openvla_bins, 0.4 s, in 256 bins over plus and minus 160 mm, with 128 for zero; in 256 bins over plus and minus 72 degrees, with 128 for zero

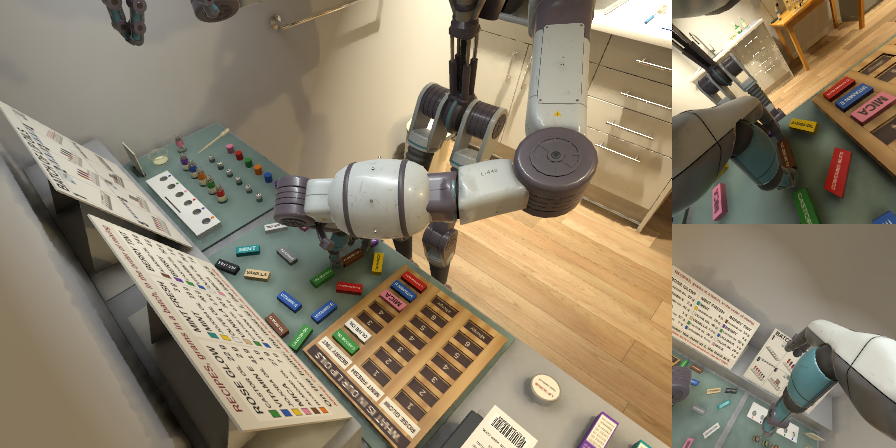R -267 -336 673, 5 70 72, -71 53 -47, 119, tips 21 -13 152, 30 130 154, 6 130 155. L 38 72 980, 4 70 72, -80 45 -39, 35, tips 21 -20 153, 21 -96 155, 9 -54 93. Camera 782, -4 -70 -71

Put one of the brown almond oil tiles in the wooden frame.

128 128 128 128 128 128 255 128 128 128 128 128 128 128 128 128 128 128 128 128 128 128 37 129 117 127 130 139 126 128 128 123
